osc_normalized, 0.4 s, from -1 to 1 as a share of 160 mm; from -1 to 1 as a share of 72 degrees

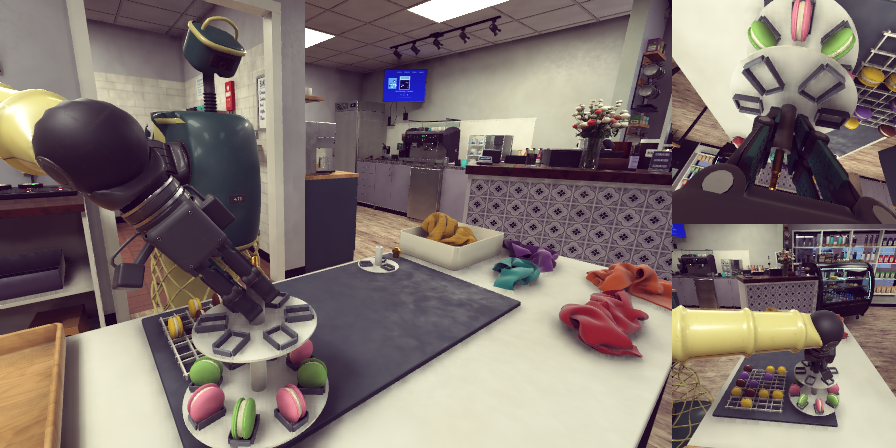R 852 -360 989, 17 59 -79, -97 26 -1, 20. Camera 1190 -568 1180, -66 71 -24, 73 68 2

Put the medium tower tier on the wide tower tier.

[-0.001, 0.000, -0.201, 0.000, 0.000, 0.000, 1.00]
